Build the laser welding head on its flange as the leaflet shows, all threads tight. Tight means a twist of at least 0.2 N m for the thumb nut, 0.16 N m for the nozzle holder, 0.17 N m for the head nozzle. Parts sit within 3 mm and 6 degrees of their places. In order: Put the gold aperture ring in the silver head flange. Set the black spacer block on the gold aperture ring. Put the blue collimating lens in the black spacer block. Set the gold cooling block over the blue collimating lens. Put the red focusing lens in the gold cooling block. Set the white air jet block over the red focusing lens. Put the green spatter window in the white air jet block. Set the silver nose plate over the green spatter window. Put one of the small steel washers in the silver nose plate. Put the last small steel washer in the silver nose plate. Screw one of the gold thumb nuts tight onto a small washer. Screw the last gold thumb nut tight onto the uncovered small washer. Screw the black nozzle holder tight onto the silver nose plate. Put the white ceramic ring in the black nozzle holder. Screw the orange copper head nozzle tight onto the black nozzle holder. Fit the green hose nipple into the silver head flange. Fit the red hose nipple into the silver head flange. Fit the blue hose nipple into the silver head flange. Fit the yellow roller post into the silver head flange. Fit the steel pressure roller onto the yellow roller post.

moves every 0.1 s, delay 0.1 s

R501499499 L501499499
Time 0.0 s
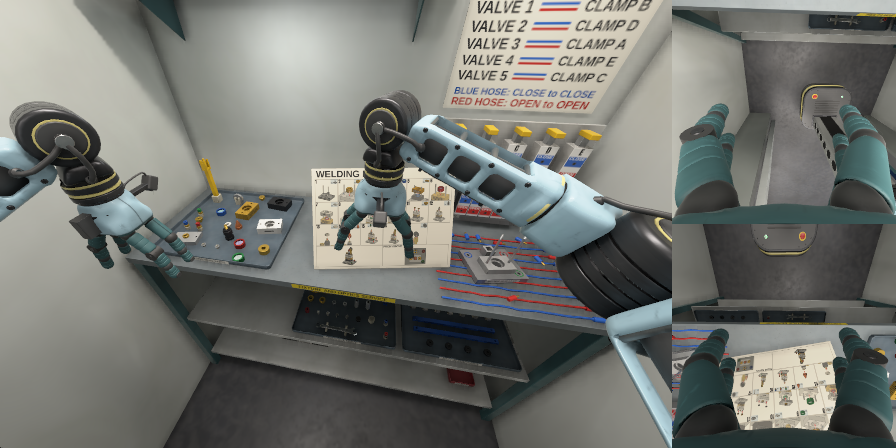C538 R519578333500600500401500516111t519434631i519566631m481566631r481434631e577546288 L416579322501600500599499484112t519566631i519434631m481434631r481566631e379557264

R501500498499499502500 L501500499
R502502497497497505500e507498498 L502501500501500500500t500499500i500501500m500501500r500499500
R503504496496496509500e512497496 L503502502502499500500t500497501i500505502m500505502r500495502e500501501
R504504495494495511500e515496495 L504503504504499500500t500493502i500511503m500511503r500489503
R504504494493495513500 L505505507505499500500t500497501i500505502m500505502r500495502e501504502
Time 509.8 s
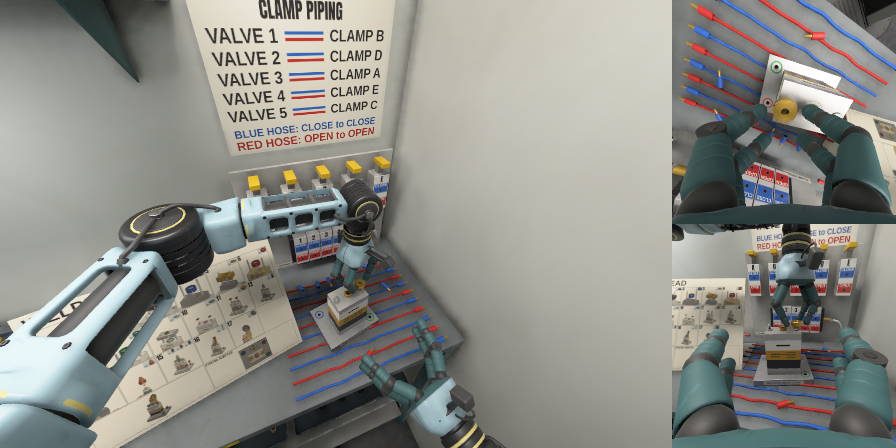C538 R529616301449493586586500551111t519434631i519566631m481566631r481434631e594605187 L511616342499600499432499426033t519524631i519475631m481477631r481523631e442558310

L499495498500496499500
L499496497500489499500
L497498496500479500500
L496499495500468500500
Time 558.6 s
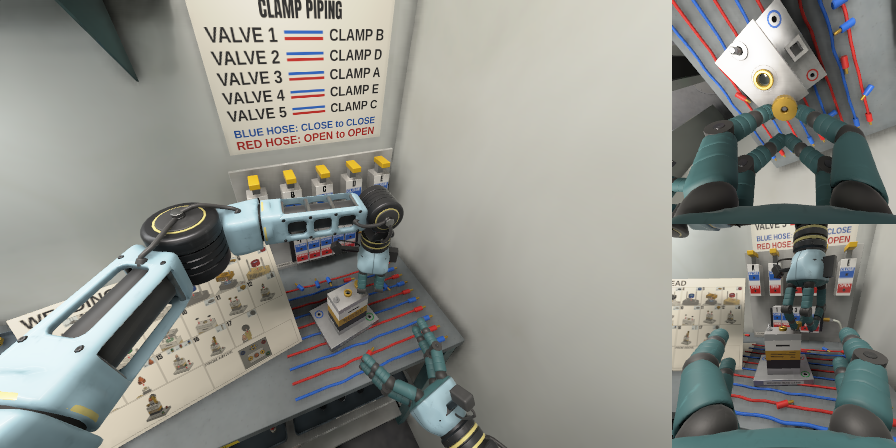C538 R529616301449493586586500551111t519434631i519566631m481566631r481434631e593605187 L521617337500600501514499599018t519518630i519483631m481497630r481507630e449558310

Lt500496499i500508498m500507497r500493497
Lt500501500i500499500m500499500r500501500
Lt500503500i500497500m500497500r500503500
Lt500505500i500495500m500495500r500505500
hold
Lt500501500
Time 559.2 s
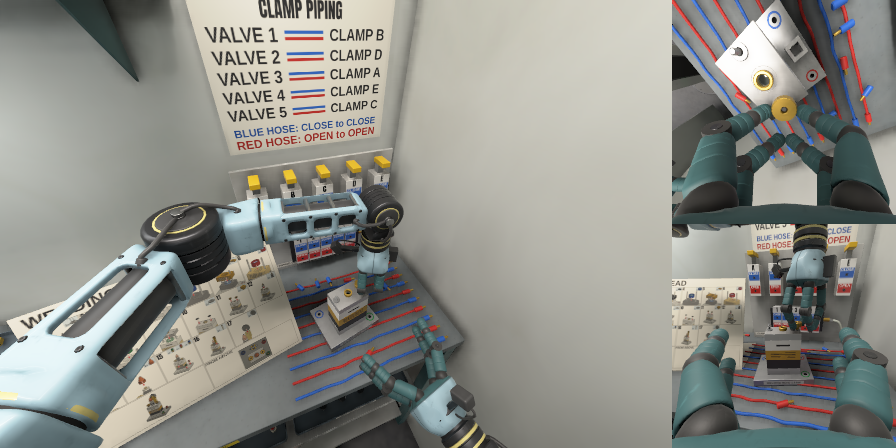C538 R529616301449493586586500551111t519434631i519566631m481566631r481434631e593605187 L521617337500600501514499599028t519523630i519478631m481492631r481512630e449558310

Lt500498500i500501500m500488500r500509500
Lt500498501i500501500m500488501
L498499499t500499501m500489500r500508501
L497499499
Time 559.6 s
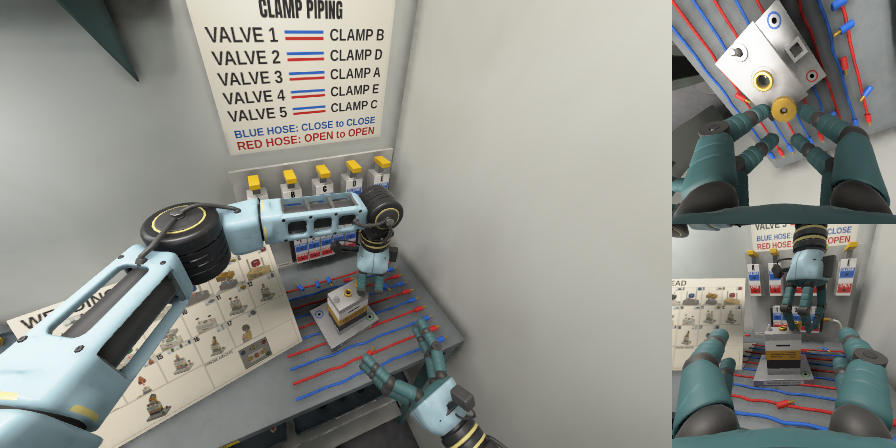C538 R529616301449493586586500551111t519434631i519566631m481566631r481434631e593605187 L521617337500600501514499599027t519521630i519478631m481482631r481519630e449558310

hold
Lt500501500
hold
Lt500496500i500505500m500504500r500495500
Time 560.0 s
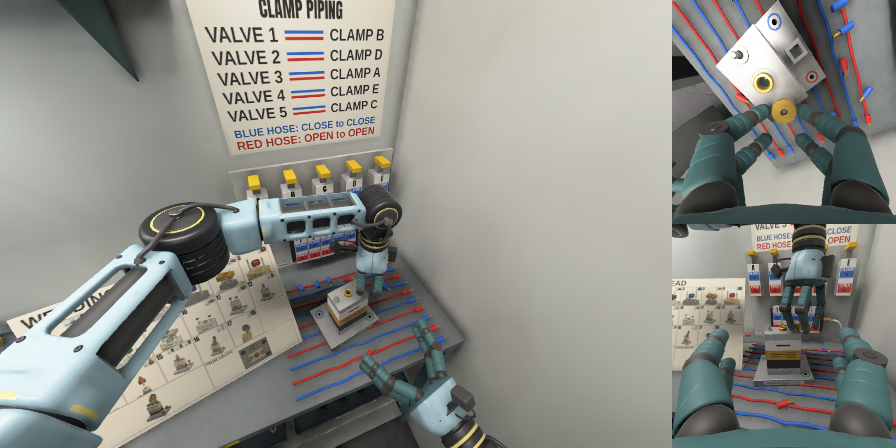C538 R529616301449493586586500551111t519434631i519566631m481566631r481434631e593605187 L520617337500600501514499599027t519522631i519478631m481478631r481521631e448558310

hold
Li500505500m500504500r500495500
Lt500501500i500500499m500504500r500495500
Lm500504501r500495500
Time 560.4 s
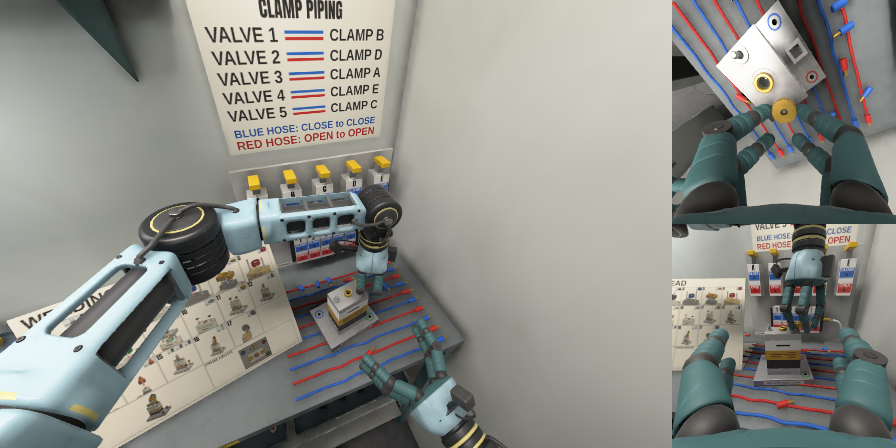C538 R529616301449493586586500551111t519434631i519566631m481566631r481434631e593605187 L520617337500600501514499599023t519520631i519480632m481483631r481516631e448558310

Lm500504501r500495500
Lm500505500r500495500
Li500500501m500506500r500495500
Lm500506500r500495500
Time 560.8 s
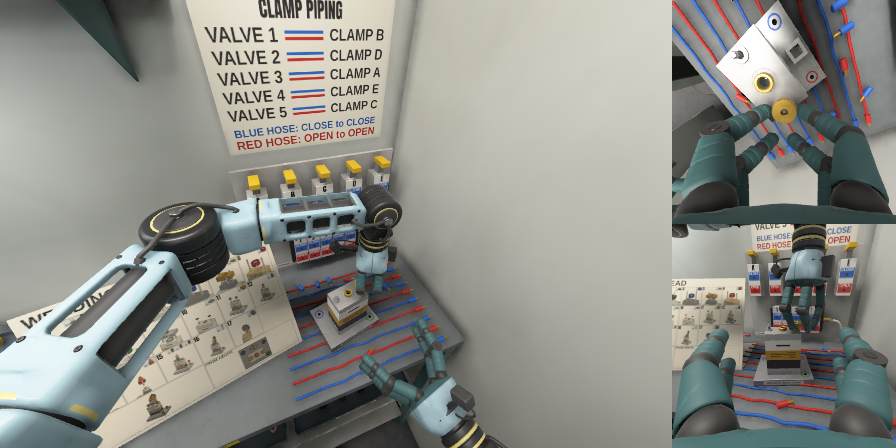C538 R529616301449493586586500551111t519434631i519566631m481566631r481434631e593605187 L520617337500600501514499599025t519521631i519480631m481488631r481510631e448558310

Li500499500m500506500r500495500
Lm500506500r500495500
Lt500494498i500510497m500508496r500492496
Lt500484495i500524491m500521488r500479488
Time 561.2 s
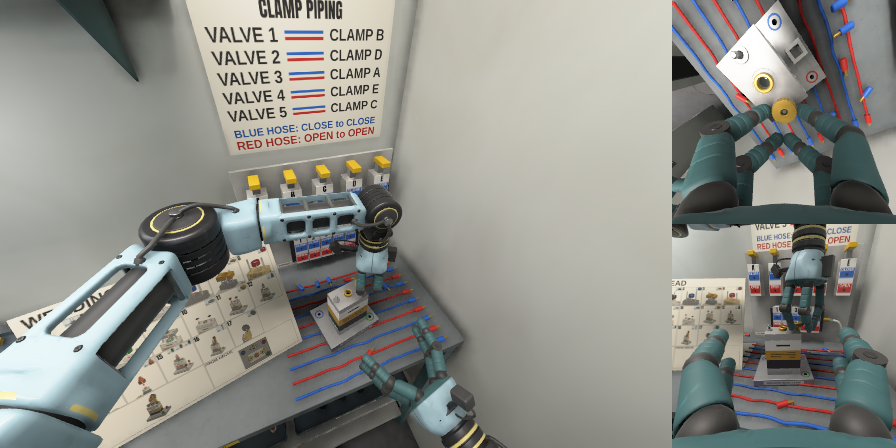C538 R529616301449493586586500551111t519434631i519566631m481566631r481434631e593605187 L520617337500600501514499599024t519520631i519480631m481493632r481506632e448558310

Lt500476489i500535481m500531477r500469477
Lt500476488i500536479m500533475r500467475
Lt500476488i500536479
Lt500477489
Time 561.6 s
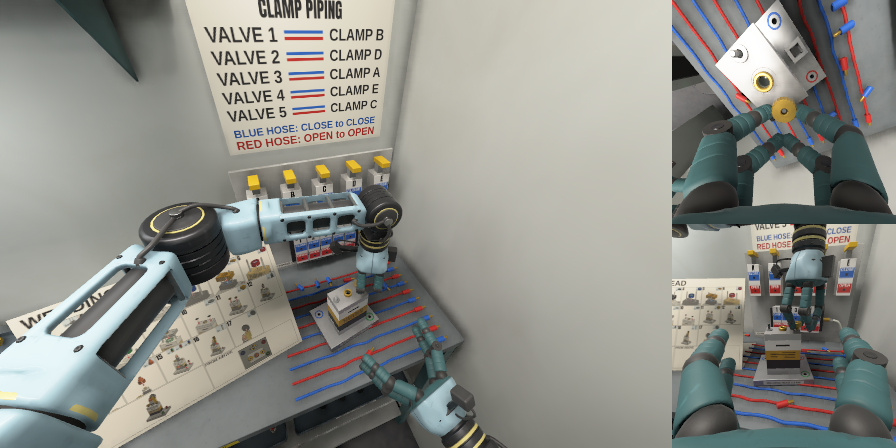C538 R529616301449493586586500551111t519434631i519566631m481566631r481434631e593605187 L520617337500600501514499599018t519517630i519482630m481495630r481504630e448558310

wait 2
L498499499500502500500
L498499499500504500500
L498499498500506500500
L498499498501506500500
hold
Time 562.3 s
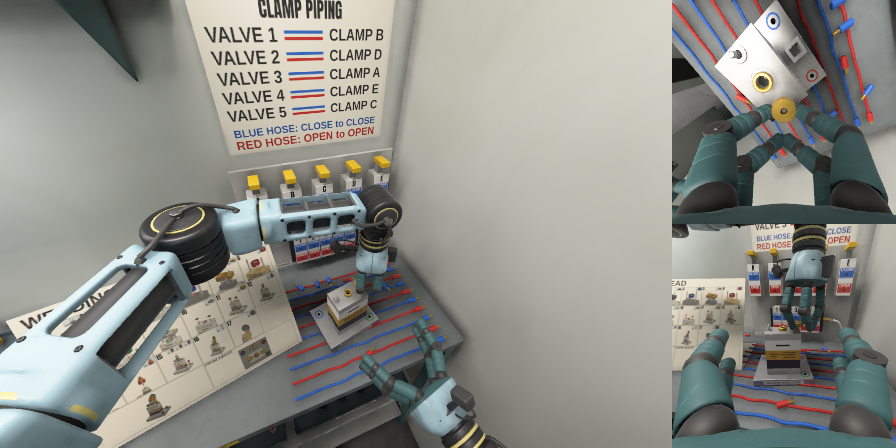C538 R529616301449493586586500551111t519434631i519566631m481566631r481434631e593605187 L520617337500600500518500598019t519517630i519482630m481495630r481504630e448558310

L498499499
hold
L498499499500501500500
hold
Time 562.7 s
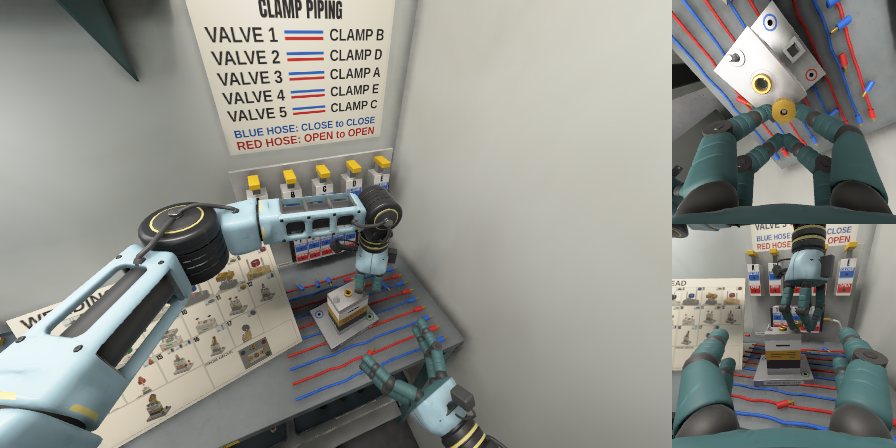C538 R529616301449493586586500551111t519434631i519566631m481566631r481434631e593605187 L520617337500600501521499598019t519517630i519482631m481495630r481504630e448558310

hold
hold
L499499499500502500500
L499499498500504500500t500483493i500530485m500526483r500474483
L499499498500505500500t500489496i500521491m500518490r500482490
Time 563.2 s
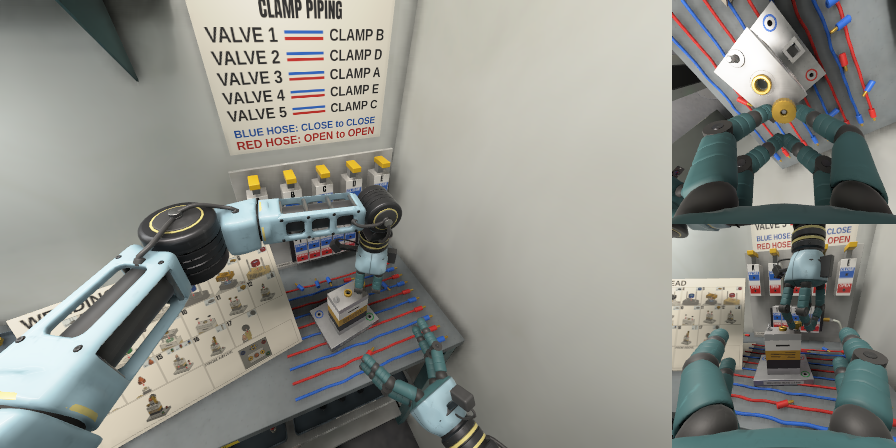C538 R529616301449493586586500551111t519434631i519566631m481566631r481434631e593605187 L520617337500600501522499598019t519517630i519482631m481495630r481504630e448558310

L499499498500506500500t500491497i500518493m500515492r500485492
hold
Lt499488496i500520492m500517490r500483490
Lt499486495i500524490m500521488r500479488
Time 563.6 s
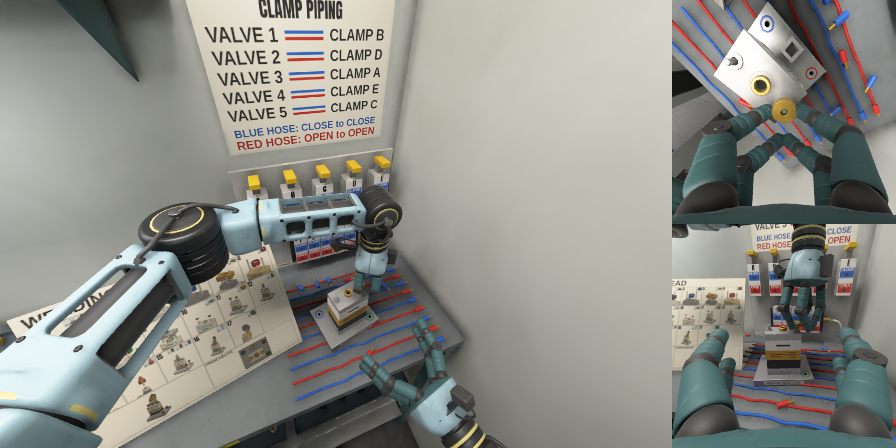C538 R529616301449493586586500551111t519434631i519566631m481566631r481434631e593605187 L520617337500600500527500596020t519518630i519482631m481494631r481505630e448558310

Lt499483494i500527487m500524485r500476485
Lt500481492i500531484m500527482r500473482
Lt500479491i500533482m500530479r500470479
Lt500477489i500536478m500533476r500468476
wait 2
L499499499501502499500m500532476
L498499499501504499500
L498499498500506500500
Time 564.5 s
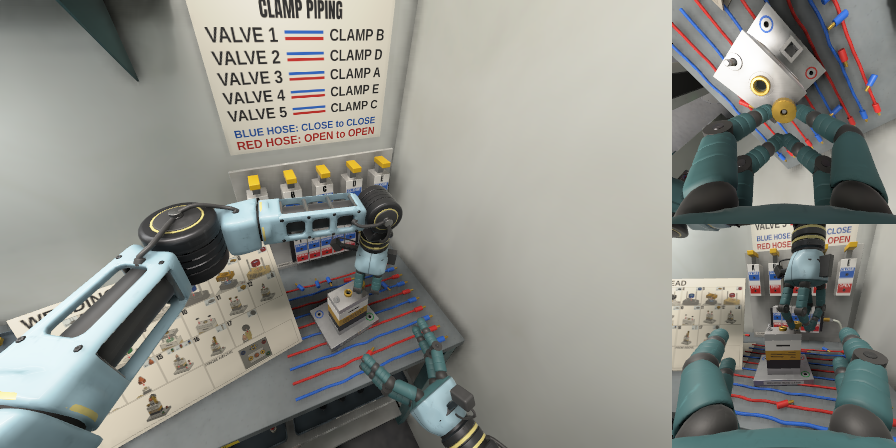C538 R529616301449493586586500551111t519434631i519566631m481566631r481434631e593605187 L520617337500600501528499596018t519517630i519483631m481495630r481504630e448558310

L498499498500506500500
L499499498500505500500
hold
hold
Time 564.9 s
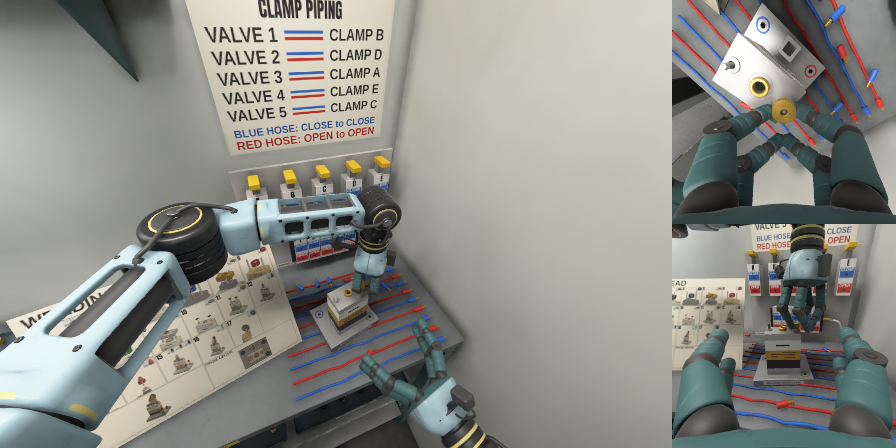C538 R529616301449493586586500551111t519434631i519566631m481566631r481434631e593605187 L520617336500600501534499594018t519517630i519483630m481495630r481504630e447558310

hold
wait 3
L498499499500502500500
L498499499500504500500
L498499498500506500500
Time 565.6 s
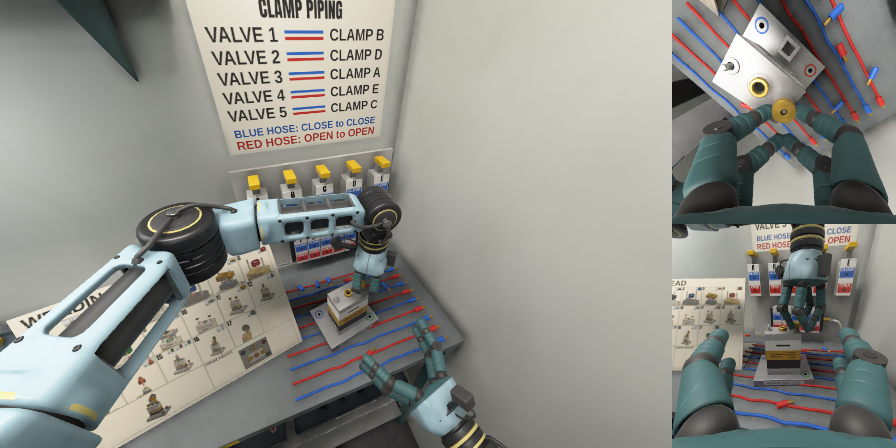C538 R529616301449493586586500551111t519434631i519566631m481566631r481434631e593605187 L520617336501600501536499593018t519517630i519483630m481495630r481504630e447558310

L498499498500506500500
L498499498500505500500
hold
hold
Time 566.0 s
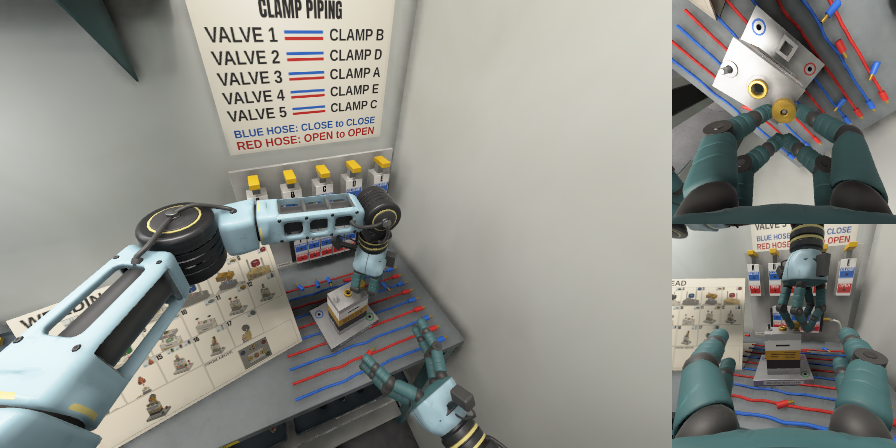C538 R529616301449493586586500551111t519434631i519566631m481566631r481434631e593605187 L520617336501600500540499591018t519517630i519483630m481495630r481504630e447558310

hold
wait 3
L498499499501503500500
L498499499501505500500
L498499499501507500500
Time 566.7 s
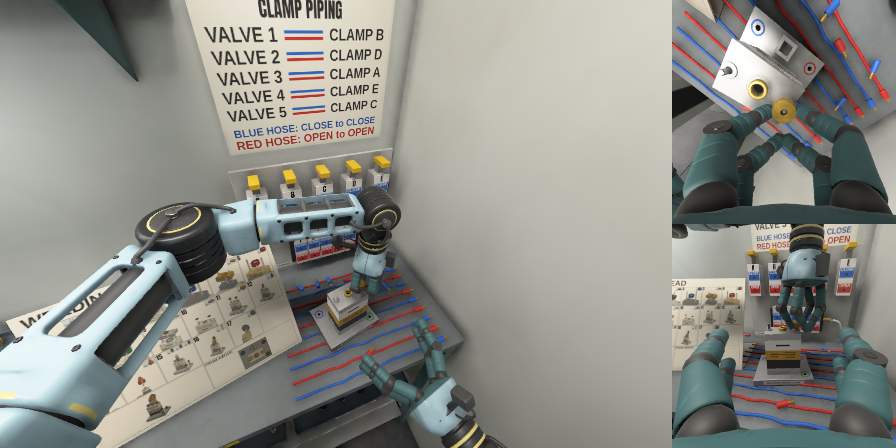C538 R529616301449493586586500551111t519434631i519566631m481566631r481434631e593605187 L520617336500600501543499590018t519517630i519483630m481495630r481504630e447558310

L498499499500507500500
L498499499500506500500
hold
hold
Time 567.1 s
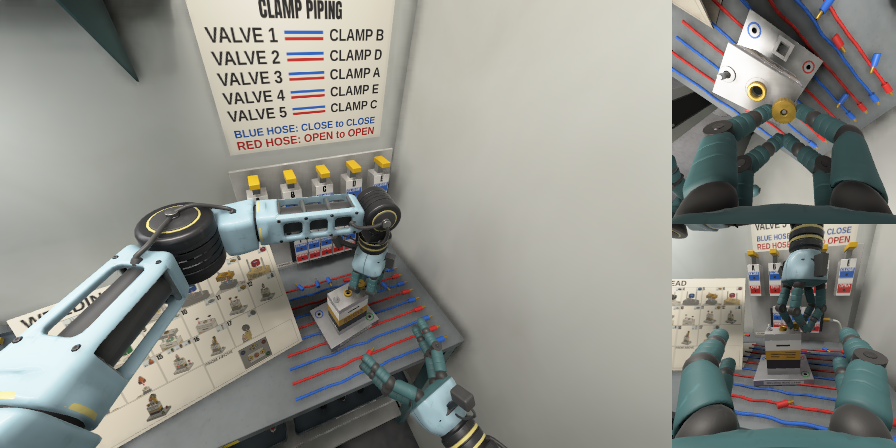C538 R529616301449493586586500551111t519434631i519566631m481566631r481434631e593605187 L520617336500600501548499588018t519517630i519483630m481495630r481504630e447558310

hold
hold
L498499499500503500500
L498499498500505500500
L498499498500507500500
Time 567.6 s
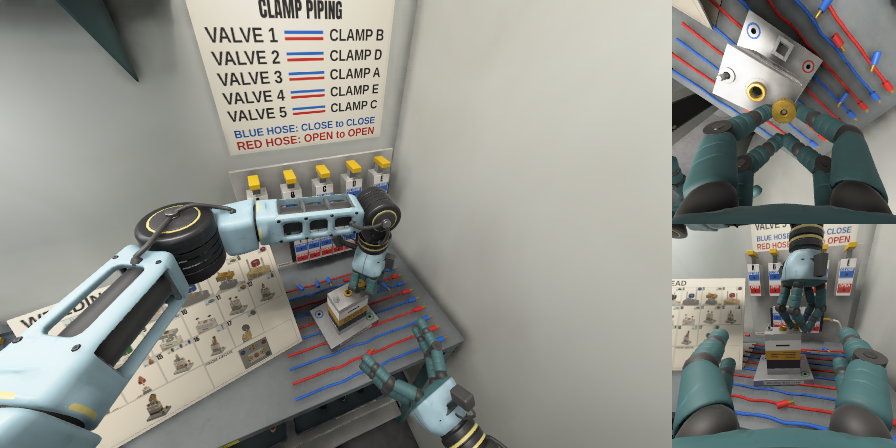C538 R529616301449493586586500551111t519434631i519566631m481566631r481434631e593605187 L520617336500600501550499587018t519517630i519483630m481495630r481504630e447558310

L498499498500508500500
hold
Lt499478490i501536478
hold
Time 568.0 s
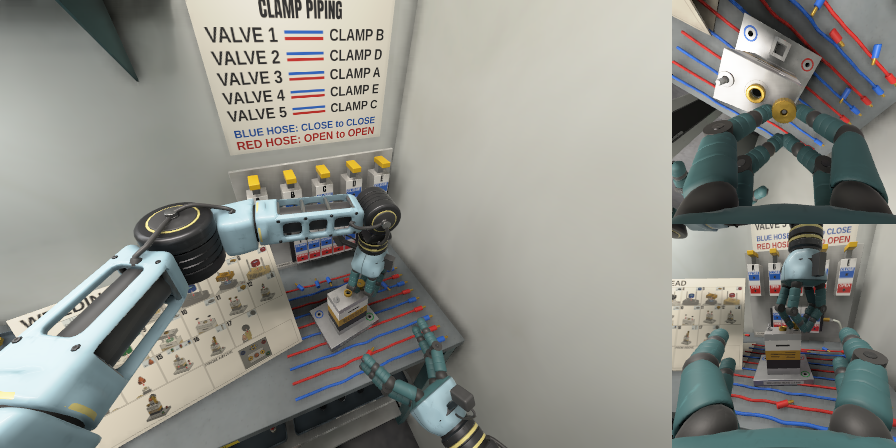C538 R529616301449493586586500551111t519434631i519566631m481566631r481434631e593605187 L519617335500600500555499583018t519517630i519483630m481495630r481504630e447558310

hold
hold
L498499499501503500500
L498499499501505500500
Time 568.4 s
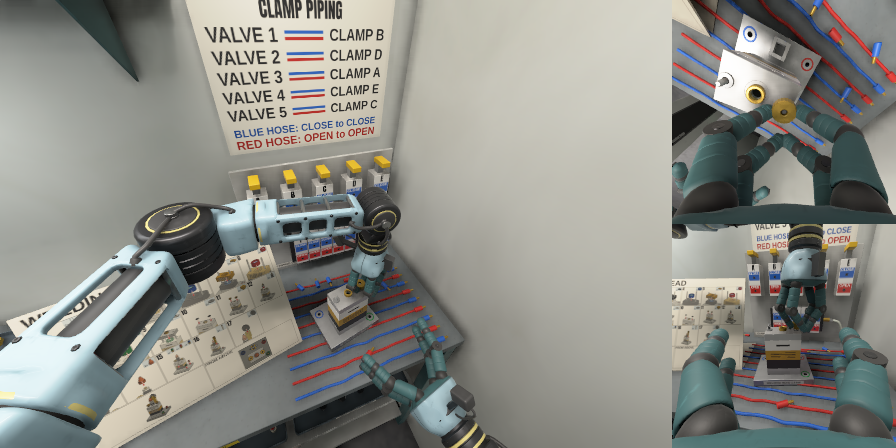C538 R529616301449493586586500551111t519434631i519566631m481566631r481434631e593605187 L519617335500600500556499583018t519517630i519483630m481495630r481504630e447558310

L498499499500507500500
L498499498500508500500
L498499499
hold
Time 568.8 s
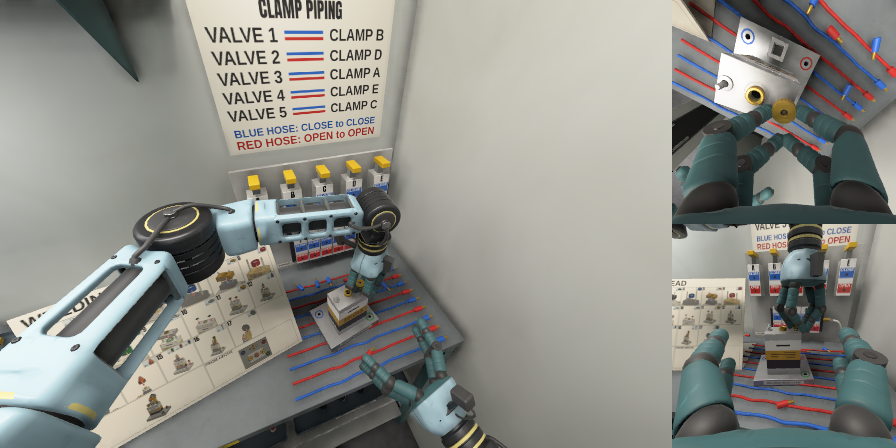C538 R529616301449493586586500551111t519434631i519566631m481566631r481434631e593605187 L519617335500600501561499579018t519517630i519483630m481495630r481504630e446558310

hold
hold
hold
L498499499500503500500
L498499499500506500500
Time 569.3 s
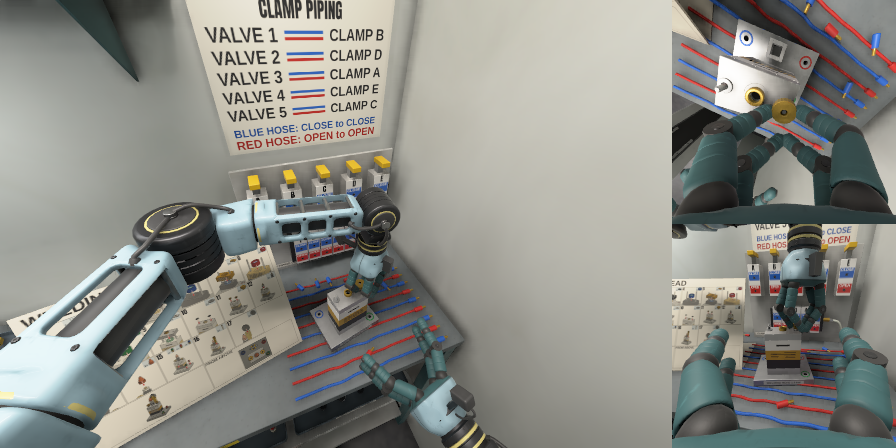C538 R529616301449493586586500551111t519434631i519566631m481566631r481434631e593605187 L519617335500600501563499578018t519517630i519483630m481495630r481504630e446558310

L498499499500508500500
L498499498500508500500
hold
hold
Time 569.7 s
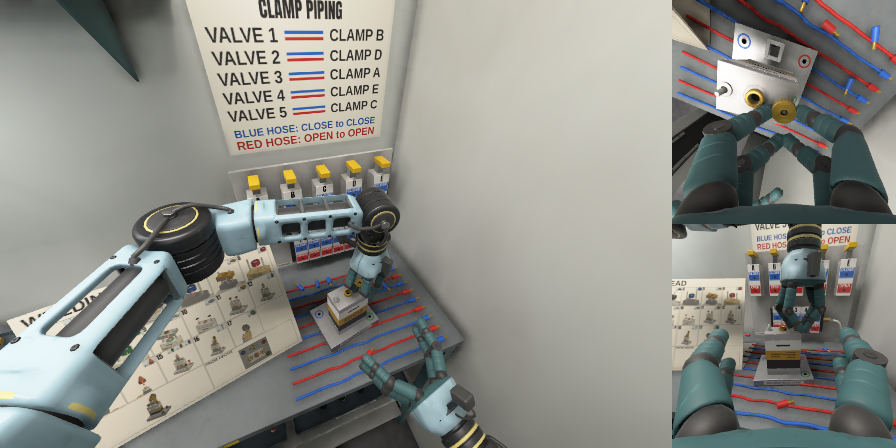C538 R529616301449493586586500551111t519434631i519566631m481566631r481434631e593605187 L519617335500600500568500573018t519517630i519483630m481495630r481504630e446558310

L498499499501502499500
hold
hold
L499499500500501500500
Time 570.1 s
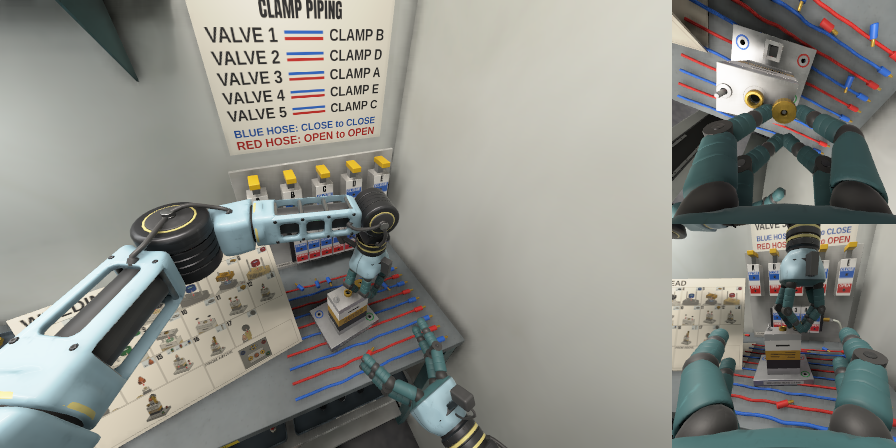C538 R529616301449493586586500551111t519434631i519566631m481566631r481434631e593605187 L519617334501600501569499572018t519517630i519483630m481495630r481504630e445558310

hold
hold
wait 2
L498499499500503500500
L498500499500505500500i501537477
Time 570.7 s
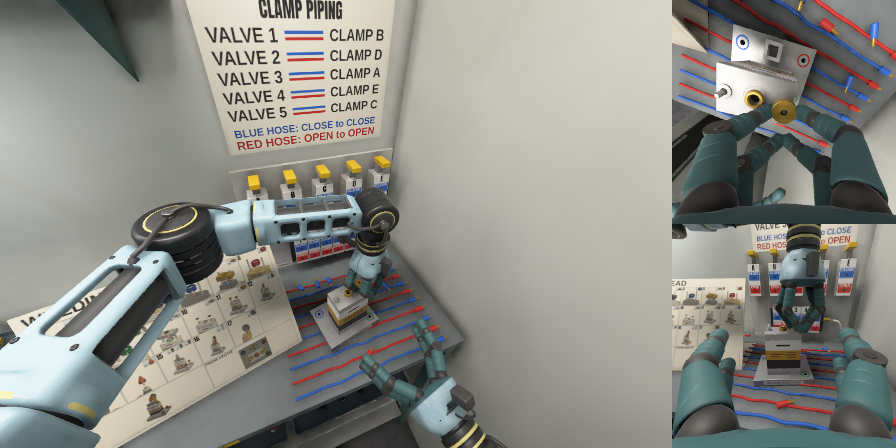C538 R529616301449493586586500551111t519434631i519566631m481566631r481434631e593605187 L519617335501600500570499572018t519517630i519483630m481495630r481504630e446558310

L498500499500507500500
L498500499501508500500
hold
hold
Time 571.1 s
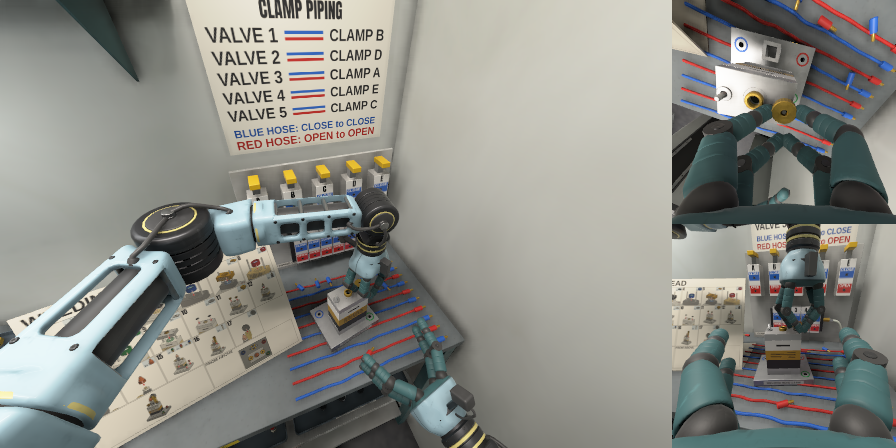C538 R529616301449493586586500551111t519434631i519566631m481566631r481434631e593605187 L519617334501600501574499567018t519517630i519483630m481495630r481504630e446558310

L499499500500502500500
hold
hold
hold
L498499499500505500500
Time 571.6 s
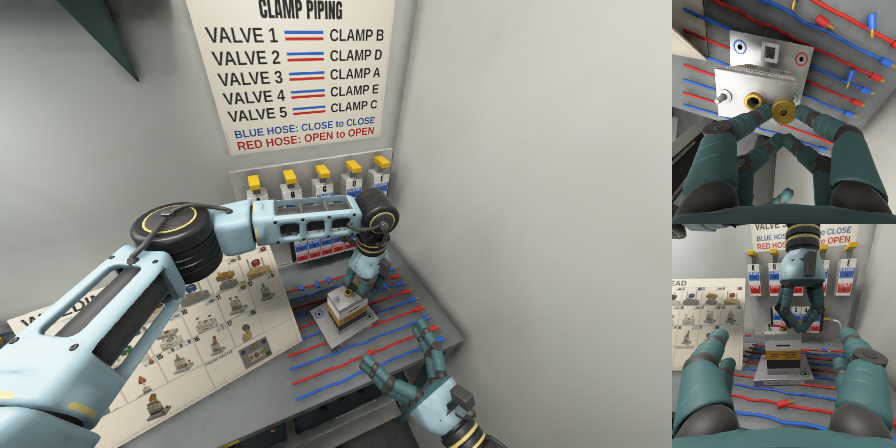C538 R529616301449493586586500551111t519434631i519566631m481566631r481434631e593605187 L519617334500600501575499566018t519517630i519483630m481495630r481504630e446558310

L498500499500510500500
L497499498500513500500
L497499498500515499500
L496499498500515499500
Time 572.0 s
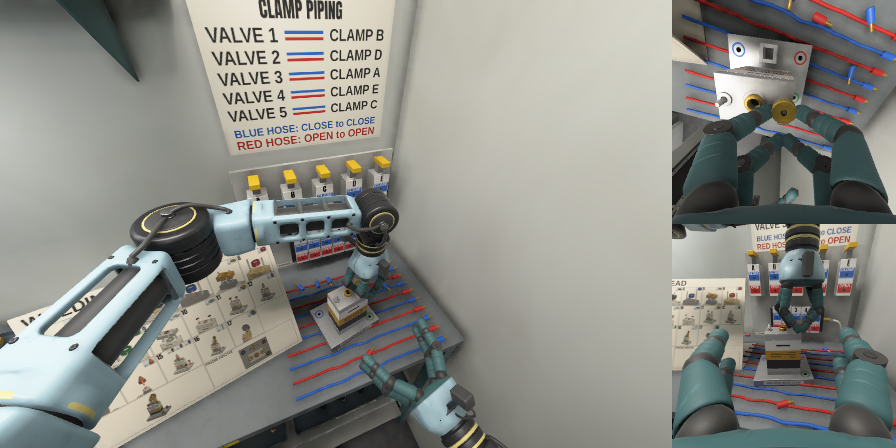C538 R529616301449493586586500551111t519434631i519566631m481566631r481434631e593605187 L518617334500600500581499559018t519517630i519483630m481495630r481504630e445558310

L496499498500515500500
L497499499501511500500
hold
hold
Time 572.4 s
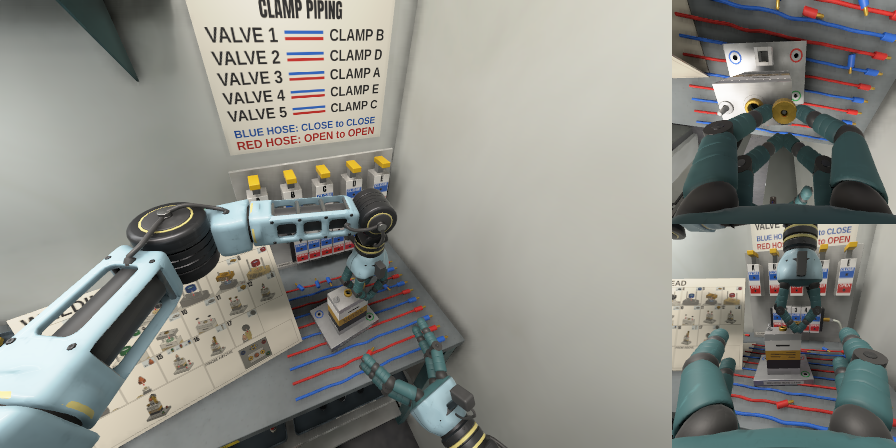C538 R529616301449493586586500551111t519434631i519566631m481566631r481434631e593605187 L517617334501600500588499547018t519517630i519483630m481495630r481504630e444558310

L498499499500502500500
hold
hold
hold
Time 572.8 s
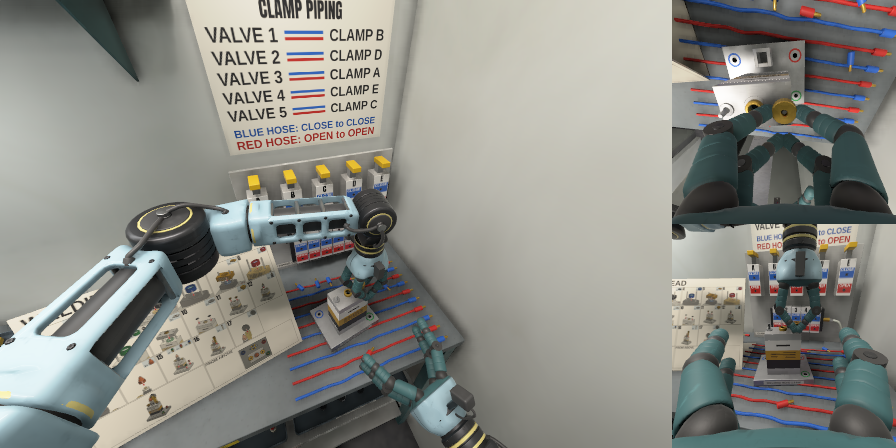C538 R529616301449493586586500551111t519434631i519566631m481566631r481434631e593605187 L517617333501600500589499545018t519517630i519483630m481495630r481504630e444558310

L498499499500505500500
L497499499500509500500
L497499498500513500500
L496499498500515499500
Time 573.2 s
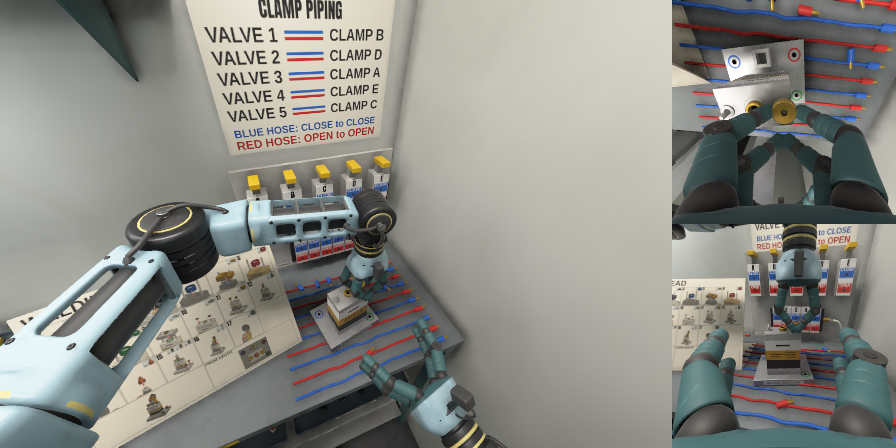C538 R529616301449493586586500551111t519434631i519566631m481566631r481434631e593605187 L517617333501600500592499539018t519517630i519483630m481495630r481504630e444558310

L496499498500516499500
L496499498500515500500
L497500499501511500500
hold
